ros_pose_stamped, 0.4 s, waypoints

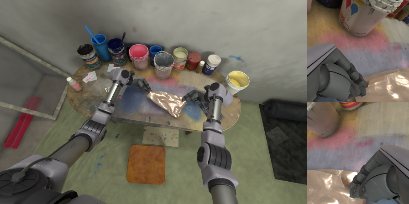R 608 -6 554, -52 68 -52, 82 22 -53, 0, tips 15 41 126, 21 51 126, 5 50 126, -12 43 56, -28 40 51. L 575 224 549, -21 -84 -51, -88 -6 47, 0, tips 14 -41 125, 21 -51 126, 5 -47 125, -12 -43 56, -28 -40 51. Base. Camera 215 26 1248, 38 18 -91, 42 -91 0
right_pose: {position: {x: 0.6084, y: -0.0057, z: 0.5539}, orientation: {x: -0.622, y: -0.613, z: -0.060, w: 0.484}}
right_gripper: {position: 0.0000}
right_thumb: {thumb_x: 0.0145, thumb_y: 0.0412, thumb_z: 0.1256}
right_index: {index_x: 0.0207, index_y: 0.0506, index_z: 0.1257}
right_middle: {middle_x: 0.0050, middle_y: 0.0500, middle_z: 0.1264}
right_ring: {ring_x: -0.0118, ring_y: 0.0431, ring_z: 0.0558}
right_little: {little_x: -0.0277, little_y: 0.0401, little_z: 0.0505}
left_pose: {position: {x: 0.5748, y: 0.2237, z: 0.5491}, orientation: {x: 0.704, y: -0.508, z: 0.181, w: 0.463}}
left_gripper: {position: 0.0000}
left_thumb: {thumb_x: 0.0142, thumb_y: -0.0410, thumb_z: 0.1254}
left_index: {index_x: 0.0208, index_y: -0.0514, index_z: 0.1259}
left_middle: {middle_x: 0.0050, middle_y: -0.0470, middle_z: 0.1253}
left_ring: {ring_x: -0.0118, ring_y: -0.0434, ring_z: 0.0555}
left_little: {little_x: -0.0278, little_y: -0.0402, little_z: 0.0507}
base: {forward: 0.0000, left: 0.0000, turn_left: 0.000}

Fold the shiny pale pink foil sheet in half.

right_pose: {position: {x: 0.6044, y: -0.0520, z: 0.5533}, orientation: {x: -0.643, y: -0.589, z: -0.078, w: 0.483}}
right_thumb: {thumb_x: 0.0160, thumb_y: 0.0560, thumb_z: 0.1210}
right_index: {index_x: 0.0197, index_y: 0.0411, index_z: 0.1226}
right_middle: {middle_x: 0.0050, middle_y: 0.0425, middle_z: 0.1224}
right_ring: {ring_x: -0.0117, ring_y: 0.0432, ring_z: 0.0558}
right_little: {little_x: -0.0273, little_y: 0.0393, little_z: 0.0512}
left_pose: {position: {x: 0.5885, y: 0.1807, z: 0.5494}, orientation: {x: 0.682, y: -0.535, z: 0.163, w: 0.471}}
left_thumb: {thumb_x: 0.0174, thumb_y: -0.0649, thumb_z: 0.1157}
left_index: {index_x: 0.0198, index_y: -0.0378, index_z: 0.1210}
left_middle: {middle_x: 0.0050, middle_y: -0.0380, middle_z: 0.1200}
left_ring: {ring_x: -0.0116, ring_y: -0.0435, ring_z: 0.0555}
left_little: {little_x: -0.0275, little_y: -0.0403, little_z: 0.0506}
base: {forward: 0.0020, left: -0.0009, turn_left: 0.068}
